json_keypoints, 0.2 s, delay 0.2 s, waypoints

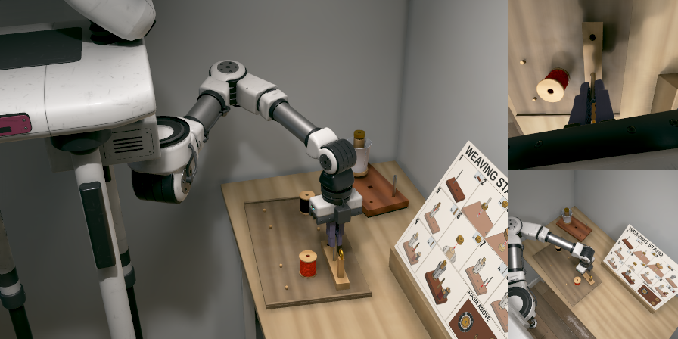R 616 -5 926, 0 0 -100, 99 13 0, 7. Base. Camera 208 -1185 1857, 16 85 -51, 98 -21 -4
{"arm": {"points": [615.4, -5.9, 1046.5, 602.1, -7.3, 926.5, 628.9, -3.7, 926.5]}, "base": [0.0, 0.0, 0.000]}

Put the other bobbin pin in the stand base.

{"arm": {"points": [619.9, -0.9, 1073.5, 608.0, -2.0, 953.4, 632.7, 1.3, 953.6]}, "base": [-0.3, 0.0, 0.000]}
